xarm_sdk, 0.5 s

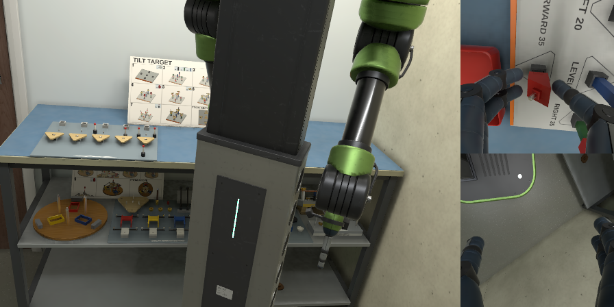R 129 -221 758, 21 0 -98, 98 0 21, 126, tips 0 -75 146, 12 74 147, -12 74 147. L 583 135 916, 0 -1 -100, 87 49 0, 34, tips 0 27 145, 12 -25 147, -12 -25 147. Base. Camera -948 -214 1509, 86 28 -42, 36 -93 12
right.set_servo_cartesian([128.9, -220.9, 757.9, 168.2, 0.0, 90.2])
right.set_gripper_position(850)
right.move_thumb(0.0, -74.9, 145.6)
right.move_index(11.5, 73.7, 146.7)
right.move_middle(-11.5, 73.7, 146.7)
left.set_servo_cartesian([583.5, 134.8, 916.4, -179.7, 0.6, 119.6])
left.set_gripper_position(232)
left.move_thumb(0.0, 26.6, 145.1)
left.move_index(11.5, -24.9, 146.8)
left.move_middle(-11.5, -24.9, 146.6)
base.move(0.0, 0.0, 0.0)

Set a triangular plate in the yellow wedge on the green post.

right.set_servo_cartesian([128.8, -221.0, 757.8, 168.2, 0.0, 90.2])
right.move_index(11.5, 73.6, 146.8)
right.move_middle(-11.5, 73.6, 146.8)
left.set_servo_cartesian([582.9, 140.6, 940.2, -179.7, 0.6, 119.6])
left.set_gripper_position(240)
left.move_thumb(0.0, 26.4, 145.0)
left.move_index(11.5, -25.9, 146.8)
left.move_middle(-11.5, -25.9, 146.5)
base.move(-0.2, 0.0, 0.0)
